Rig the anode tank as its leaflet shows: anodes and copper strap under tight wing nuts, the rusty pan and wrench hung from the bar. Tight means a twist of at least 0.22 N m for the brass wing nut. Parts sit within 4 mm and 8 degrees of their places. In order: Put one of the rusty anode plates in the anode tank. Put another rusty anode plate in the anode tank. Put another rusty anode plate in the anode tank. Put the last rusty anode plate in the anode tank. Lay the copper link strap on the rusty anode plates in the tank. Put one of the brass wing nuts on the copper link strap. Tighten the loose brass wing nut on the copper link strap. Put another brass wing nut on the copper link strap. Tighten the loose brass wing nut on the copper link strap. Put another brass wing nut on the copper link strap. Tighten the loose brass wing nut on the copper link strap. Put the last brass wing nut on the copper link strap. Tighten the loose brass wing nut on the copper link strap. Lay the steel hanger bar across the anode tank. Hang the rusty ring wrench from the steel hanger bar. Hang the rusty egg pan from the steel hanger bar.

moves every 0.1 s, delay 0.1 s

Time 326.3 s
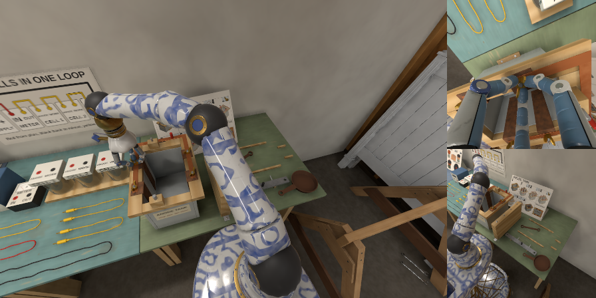C548 R416635357497600505574499567012t500486645i511506643m489509645e489567328

R500499499501561500500i495495497m505491496
R500499500501556500500
R499499500500535500500
R499499500500513500500
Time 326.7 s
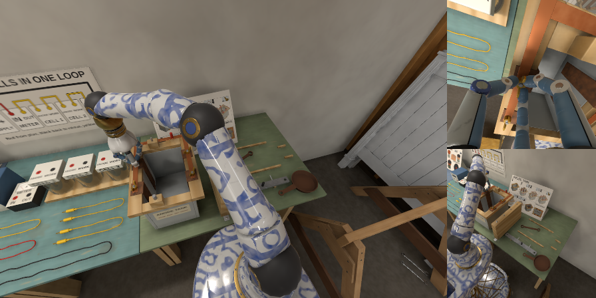C548 R415635356502600506600499491012t500486645i512506644m489509645e487564324

R499499500500502500500
hold
Rt500506497i496497498m504494497
Rt500502499i499499499m501497499
R499500500500496500500t500499500i501500500m499500500
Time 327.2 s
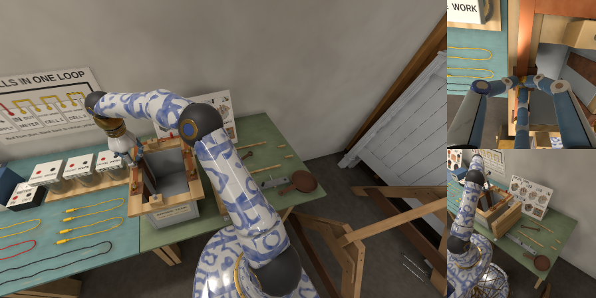C548 R414634356502600506599499486012t500486645i512506644m489510645e487564324

R499500500500490500500t500498500i501500500m499500500
R500500499500481500500t500498500i502500500m498500500e503503505
R500500499500465500500t500497500i502500500m498501500
R500501500500449500500t500494500i506502500m494503500
